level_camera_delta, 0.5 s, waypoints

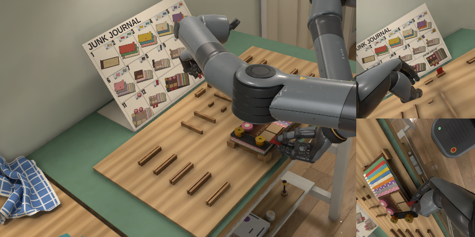R 167 733 805, -92 15 36, 18 98 3, 0, tips 17 39 124, 24 54 125, 6 53 125, -14 43 56. L -20 653 1058, 12 98 13, 74 0 -67, 20, tips 16 -29 124, 25 -65 125, 6 -66 124, -13 -40 67. Base. Camera 1581, -9 61 79, 99 14 0

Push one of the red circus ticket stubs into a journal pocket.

R500500500500500500507t500496500i500505500m500506500r500499503 L500500500500500500499t500500500i500500500m500501500r500500500 B500500500
